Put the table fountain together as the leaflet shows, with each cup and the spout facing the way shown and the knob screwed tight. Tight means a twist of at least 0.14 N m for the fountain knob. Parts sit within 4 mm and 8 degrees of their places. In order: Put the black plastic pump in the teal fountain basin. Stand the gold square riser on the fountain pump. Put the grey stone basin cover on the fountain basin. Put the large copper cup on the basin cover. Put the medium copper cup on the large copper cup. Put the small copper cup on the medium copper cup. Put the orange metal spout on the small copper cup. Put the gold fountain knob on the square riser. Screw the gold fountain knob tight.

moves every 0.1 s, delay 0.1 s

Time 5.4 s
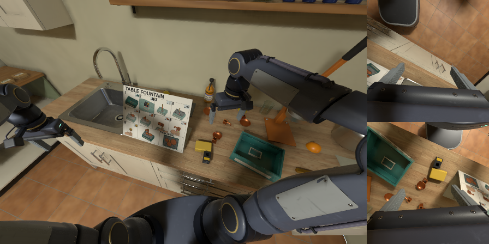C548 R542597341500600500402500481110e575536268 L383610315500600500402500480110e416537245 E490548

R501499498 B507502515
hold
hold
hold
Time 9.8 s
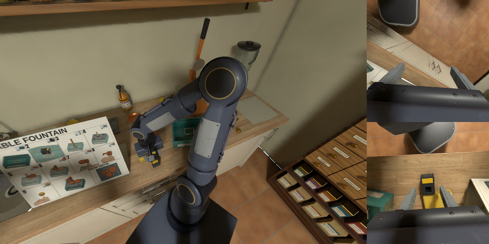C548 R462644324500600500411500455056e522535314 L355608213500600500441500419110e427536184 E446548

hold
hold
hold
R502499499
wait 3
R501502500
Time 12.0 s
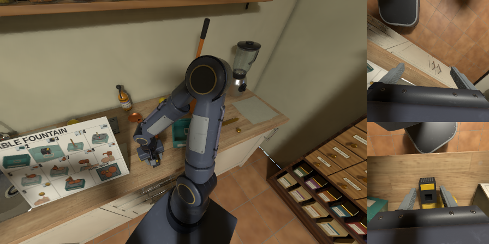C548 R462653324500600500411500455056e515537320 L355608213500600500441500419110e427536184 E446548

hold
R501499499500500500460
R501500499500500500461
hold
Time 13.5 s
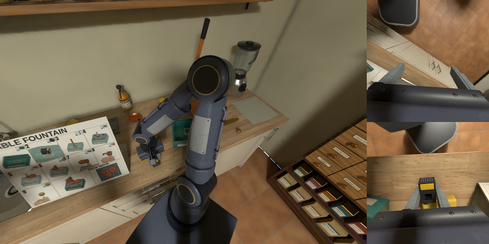C548 R463651323501600500411500455035e517536318 L356608213500600500441500419110e427536184 E446548

R508471505500494500500
R512468509500490500500
R515470513500487500500
R518474517500485500500
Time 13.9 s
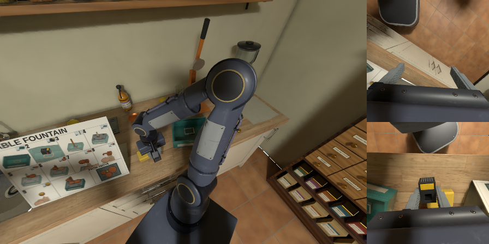C548 R466640326500600500415500447035e527535310 L356608213500600500441500419110e427536184 E446548

R520478520500483500500
R522485523500483500500
R523491526500482500500
R525496527500481499500
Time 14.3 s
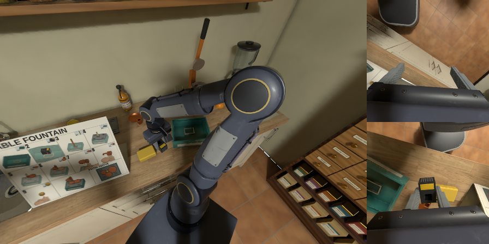C548 R473631334500600500430500429035e534534302 L355608213500600500441500419110e427536184 E446548

R527499528501481500500
R527500528501481500500
R527499527501482500500
R526499527500482499500
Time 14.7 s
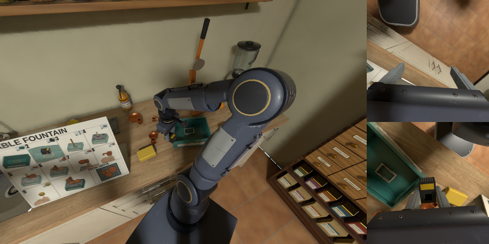C548 R484630346500600500452500412035e535534300 L356608213500600500441500419110e427536184 E446548

R526499527500481500500
R525499527501481500500
R525499527501482500500
R525499526500482499500
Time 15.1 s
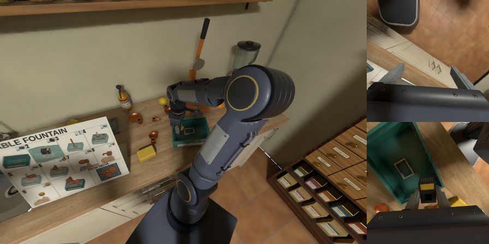C548 R495630357500600500477500403035e534534301 L355608213500600500441500419110e427536184 E446548

R524500525500483499500
R522503522501485500500
R519508518501487500500
R513514513500491500500
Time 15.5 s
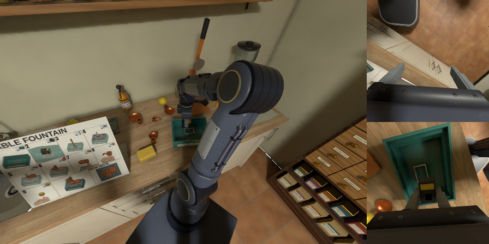C548 R505630368500600500501500400035e530534305 L355608213500600500441500419110e427536184 E446548

R507519508500495500500
R503523503
R502524500501499500500
R501522499
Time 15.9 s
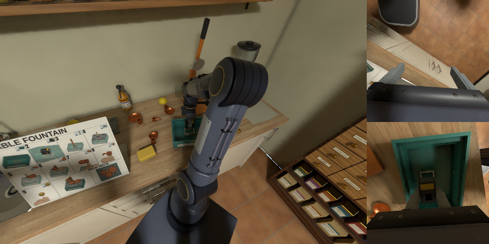C548 R508638372500600500510500401035e527535311 L355608213500600500441500419110e427536184 E446548

R501518499
R501512500
R501507499
hold
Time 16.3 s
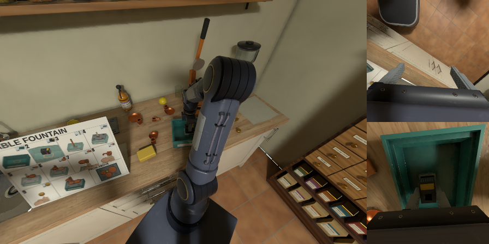C548 R508646372500600500511500401035e524536316 L355608213500600500441500419110e427536184 E446548

R500500499
hold
hold
R501500499
hold
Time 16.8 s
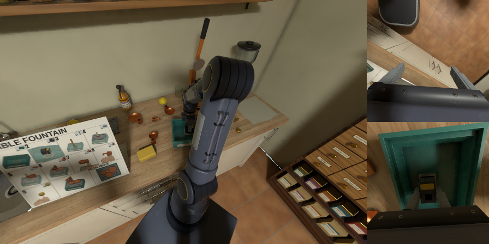C548 R508647372500600500511500401035e524536316 L355608213500600500441500419110e427536184 E446548

R501501499
R501502499
R501503499
R501503499
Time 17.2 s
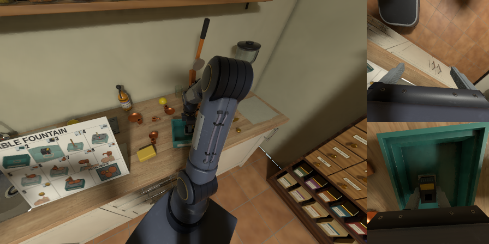C548 R508648372500600500511500401035e523537317 L355608213500600500441500419110e427536184 E446548

R501504499
R501504499
R501504500
R501503500
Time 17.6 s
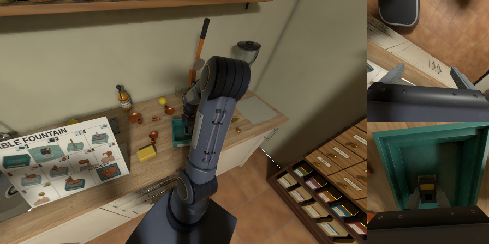C548 R509650372500600500511500401035e523537318 L355608213500600500441500419110e427536184 E446548

R501502500
R501502499
hold
hold
R500502499
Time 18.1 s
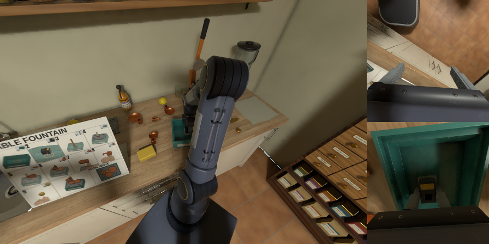C548 R509651372500600500511500401035e522537319 L355608213500600500441500419110e427536184 E446548

R500503499
R500505499
hold
R500506499
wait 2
R500504499
R501502499
R501500499
R501499499
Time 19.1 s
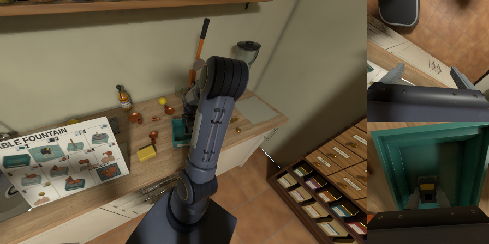C548 R509651372500600500511500401035e522537319 L355608214500600500441500419110e427536184 E446548

R501498499
hold
R500498500
R500498500
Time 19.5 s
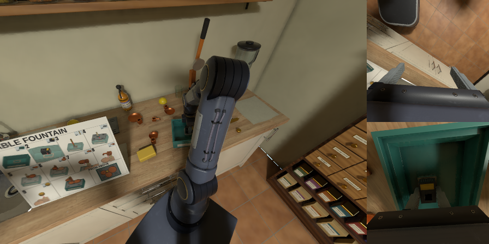C548 R509651372500600500511500401035e522537319 L355608213500600500441500419110e427536184 E446548

hold
hold
R501500499
R501501499
R501502499
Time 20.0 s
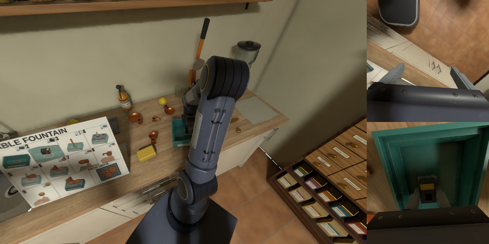C548 R509651372500600500511500401035e522537319 L355608213500600500441500419110e427536184 E446548

hold
R501501499
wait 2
R501501499499500500514
R501500499499500500510
R501500499500500500500
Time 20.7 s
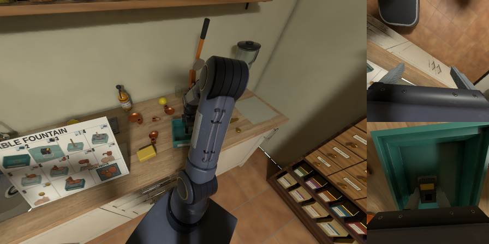C548 R509651372500600500511500401035e522537319 L355608213500600500441500419110e427536184 E446548

hold
hold
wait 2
R500497499
R500493499
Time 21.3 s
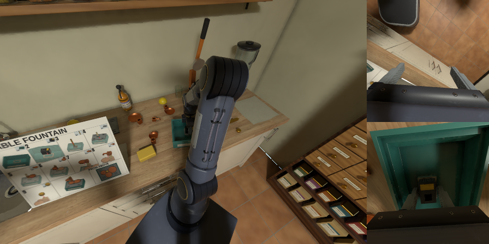C548 R509651372500600500511500401045e522537319 L355608213500600500441500419110e427536184 E446548

R500488499
R501484499
R502479500500501500500
R504476500500503500500
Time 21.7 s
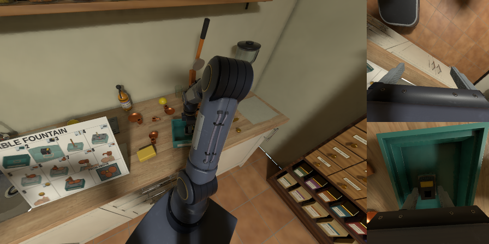C548 R509647372500600500511500401045e524536316 L355608213500600500441500419110e427536184 E446548

R506475501500507499500
R509477502500510499500
R512478503500513498500
R515480503499516498500
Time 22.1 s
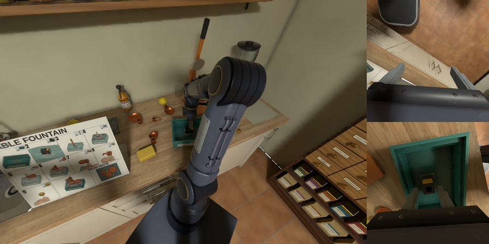C548 R511637373501600500502500400045e527535311 L355608213500600500441500419110e427536184 E446548

R516482503499518498500
R517484505499518498500
R517488504498518498500
R517493503497518498500
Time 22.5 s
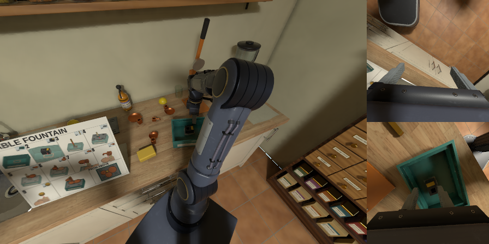C548 R517629375504600498477499403045e528534308 L355608213500600500441500419110e427536184 E446548

R517497503497518498500
R517499504497518499500
R518501504496518499500
R518502504496518499500
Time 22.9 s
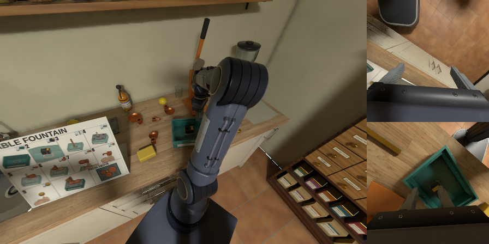C548 R524628376505600493452496412045e527535311 L355608213500600500441500419110e427536184 E446548

R518503504496518499500
R517502503496518499500
R517502503495518499500
R517502503495519499500
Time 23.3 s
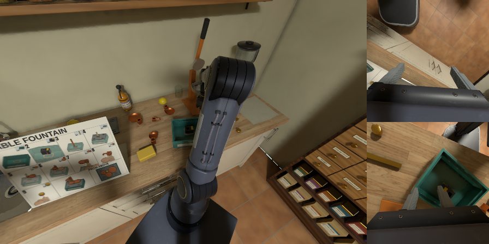C548 R531629378504599485431492428045e524537317 L355608213500600500441500419110e427536184 E446548

R517503503496518499500
R517503503496518499500
R517503503496518499500
R516503503496518499500
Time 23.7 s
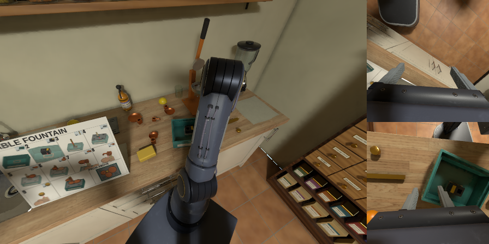C548 R538630380500598478414489450045e522540324 L355608213500600500441500419110e427536184 E446548

R516502504496518499500
R517502504496518499500
R517501504496518500500
R516501503496518500500
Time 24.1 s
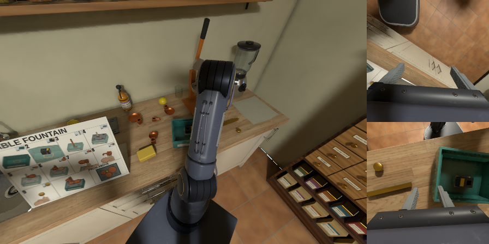C548 R544631382495596473404488475045e522544331 L355608213500600500441500419110e427536184 E446548

R516502503496518499500
R516503504496518499500
R517503504496518499500
R517502503496518499500
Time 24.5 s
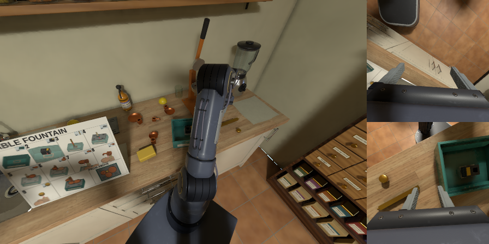C548 R551632384488594469401488502045e523549338 L355608213500600500441500419110e426536184 E446548

R516502503496519499500
R515503504496518499500
R516503505496518499500
R516503505496518499500
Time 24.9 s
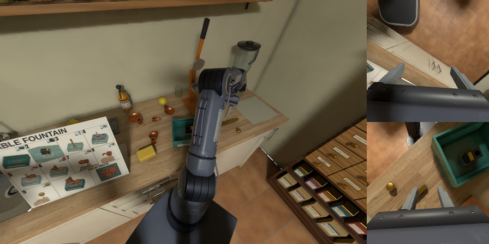C548 R557633386480593468405490529045e526555344 L355608213500600500441500419110e426536184 E446548

R516502505496518499500
R516501505496518499500
R516501504496518499500
R516502503496518499500
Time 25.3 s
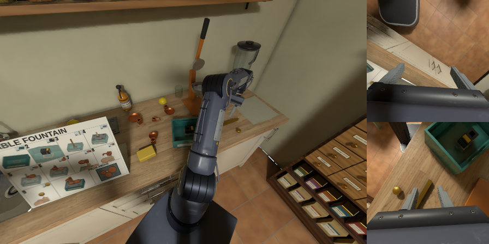C548 R564635389473591468416494554045e531563349 L355608213500600500441500419110e426536184 E446548

R517505503496518500500
R516507504496517500500
R515510505497516500500
R514513505498516501500
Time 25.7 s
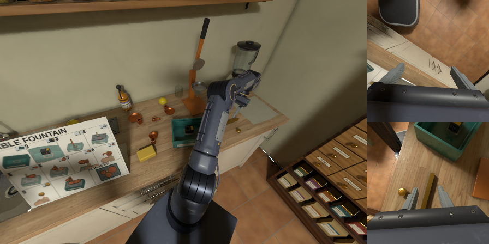C548 R574640392466589470433499574045e540574354 L358611214500600500441500419110e429539184 E446548

R513517504498514502500
R512519503498513502500
R509518503499511502500
R508514502500509501500
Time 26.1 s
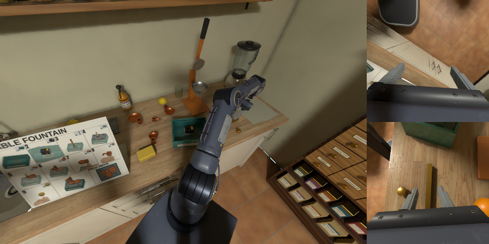C548 R579647394458587475450501586045e548583355 L358611214500600500441500419110e429539184 E446548

R506510501500506501500
R503506501500503500500
R502502500500502500500
hold
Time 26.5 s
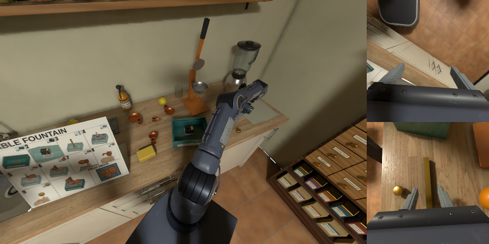C548 R582652395455586478458501591045e551587356 L358611214500600500441500419110e429539184 E446548

R500499499
hold
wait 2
R500499498
R499499498
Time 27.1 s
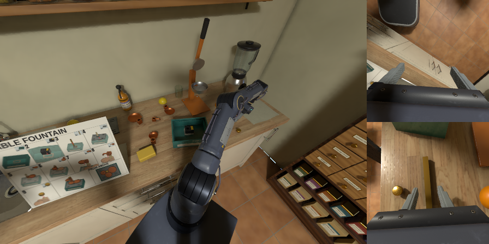C548 R582652395454586479459501591045e551587355 L358611214500600500441500419110e429539184 E446548

hold
hold
hold
R500500498
R499502498
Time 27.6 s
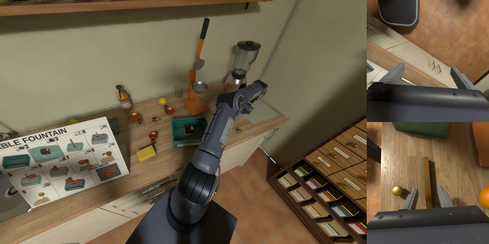C548 R581652395454586479459501591045e551587355 L358611214500600500441500419110e429539184 E446548

R499505498
R498508498
R497510497
R497510497
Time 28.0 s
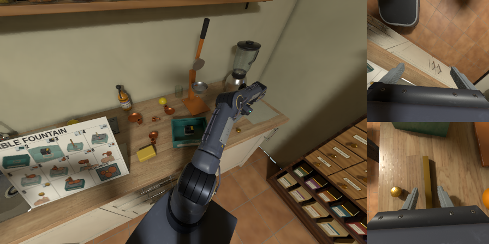C548 R581655395454586479459501591045e551587356 L358611214500600500441500419110e429539184 E446548

R498508498
R499505499
R500502499
hold
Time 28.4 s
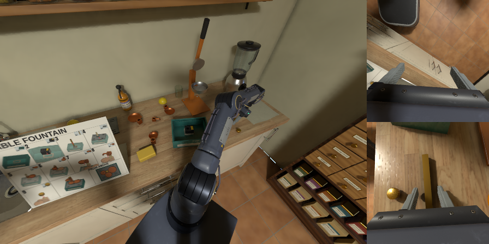C548 R580658394454586479459501591045e550588356 L358611214500600500441500419110e429539184 E446548

hold
R500499499501500500460
R500499499501500500460
R500499499500500500460
R500499499500500500463
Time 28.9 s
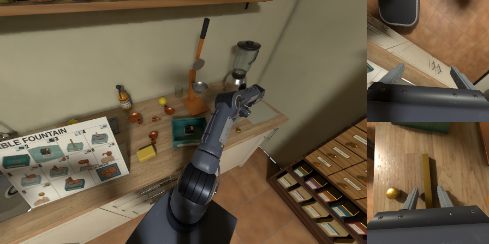C548 R580658394454587480459500591037e550587356 L358611214500600500441500419110e429539184 E446548

hold
hold
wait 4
R500496499
R500493498
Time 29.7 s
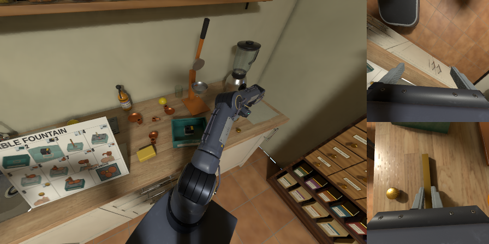C548 R580658394454587479459500591015e550588356 L358611214500600500441500419110e429539184 E446548

R500488498
R499484498
R498477498500500499500
R496472497501500497500
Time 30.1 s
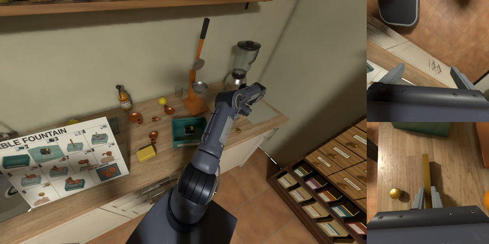C548 R580654394454587480459500591015e549585356 L358611214500600500441500419110e429539184 E446548

R492468496502501495500
R488466495503502492500
R484464495504502490500
R481463493505502488500
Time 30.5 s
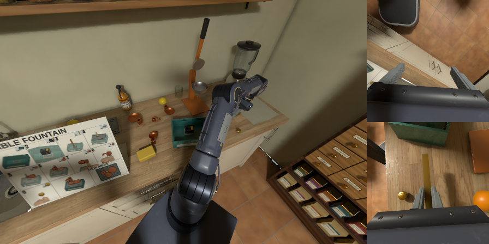C548 R577642393461590483461501592015e543573352 L358611214500600500441500419110e429539184 E446548

R480463492505502487500
R480464491505502487500
R480469491505502487500
R479473492505503487500
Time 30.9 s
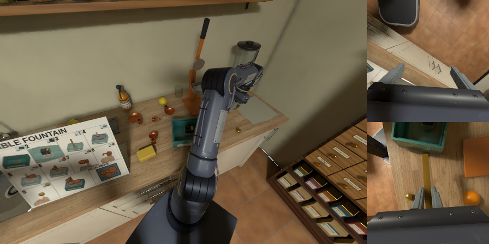C548 R566624389478597490464501593015e527551339 L355608213500600500441500419110e426536183 E446548

R477479492505503486500
R476485492504503485500
R475491491503502486500
R474494492503502485500
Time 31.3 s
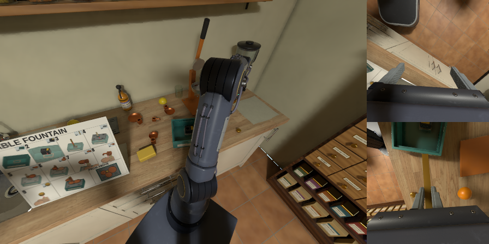C548 R556616386498600498468501595015e523538320 L355608213500600500441500419110e426536184 E446548

R474495492504503485500
R474495493504503485500
R476495492504503485500
R476495492504503485500
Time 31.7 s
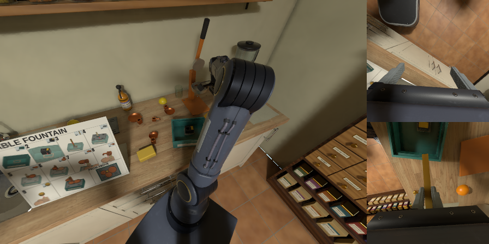C548 R545614384520598503472503596015e529534307 L355608213500600500441500419110e426536184 E446548

R475494492504503484500
R475494493504503484500
R476494493504503485500
R476493492504503485500
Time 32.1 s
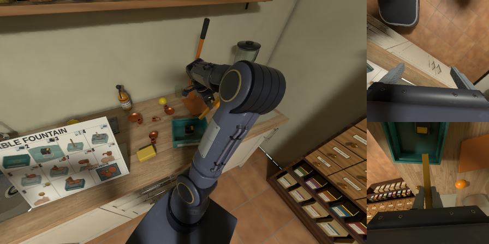C548 R534612381542590507476503597015e531534305 L355608213500600500441500419110e426536184 E446548

R475493492504503485500
R475494492504503484500
R476494492504503484500
R475494492504503485500
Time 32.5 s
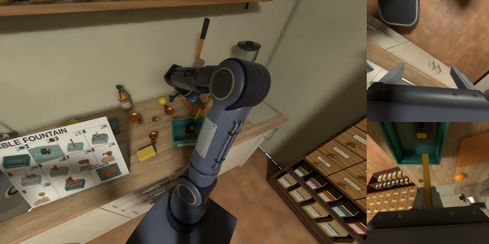C548 R524609378562578510481502598015e527535310 L355608213500600500441500419110e427536184 E446548

R475496492503503486500
R476500492503503486500
R480506493503503487500
R483511494502503490500
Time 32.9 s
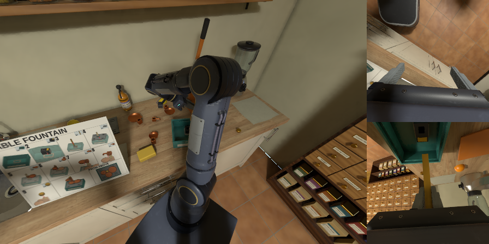C548 R513608375577562511485501599015e515536317 L355608213500600500441500419110e427536184 E446548

R487516494501502492500
R490519495500502494500
R495519497
R498518498500501499500
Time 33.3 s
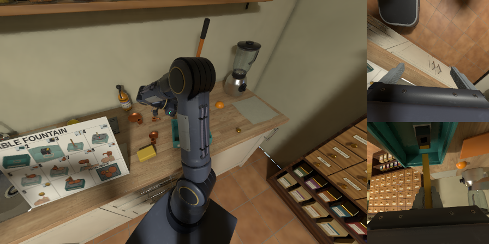C548 R507615373585551509489500599015e503539323 L356608213500600500441500419110e427536184 E446548

R500515499
R501511499
R501507499
hold
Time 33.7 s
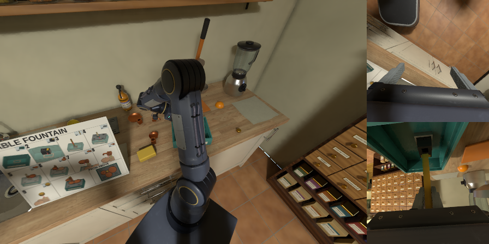C548 R506621372586550509490501599015e499541326 L356608213500600500441500419110e427536184 E446548

R500501499
hold
hold
R501499500
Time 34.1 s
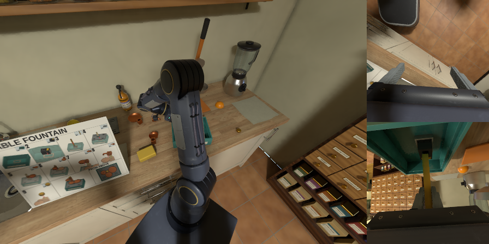C548 R506623372586551509490501599015e499541326 L356608213500600500441500419110e427536184 E446548

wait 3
R502499500
hold
hold
R501500499
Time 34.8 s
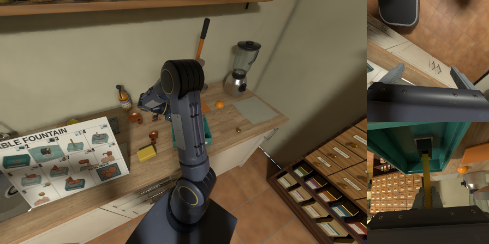C548 R506623372586551509490501599015e499541326 L356608213500600500441500419110e427536184 E446548

hold
R500500499501500499500
R499500499
R499501499
R500502499
